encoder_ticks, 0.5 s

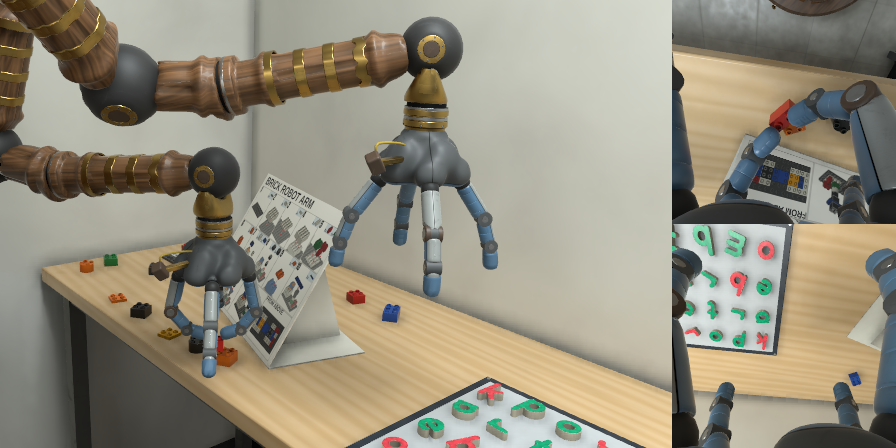R joints -73 50 77 95 -50 -103 -103, 631 26 268, 0 0 -100, 0 100 0, 195, tips 0 -110 179, 109 0 179, 0 109 179, -109 0 179. L joints -30 -27 12 122 5 -96 21, 339 200 64, 1 0 -100, -100 -3 -1, 18, tips 0 19 163, 135 0 167, 0 -19 163, -136 0 166. Torso joints 584. Base. Camera 429 -851 540, 10 96 -25, 99 -9 5
1218,2622,2925,3131,1476,876,879,195,0,-110,179,109,0,179,0,109,179,-109,0,179,1712,1744,2190,3441,2109,958,2283,18,0,19,163,135,0,167,0,-19,163,-136,0,166,584,0,0,2048

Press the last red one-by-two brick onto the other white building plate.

1219,2622,2924,3130,1476,876,878,195,0,-110,179,109,0,179,0,109,179,-109,0,179,1754,1664,2349,3528,2211,926,2132,4,0,16,161,139,0,164,0,-15,161,-139,0,163,583,0,0,2048
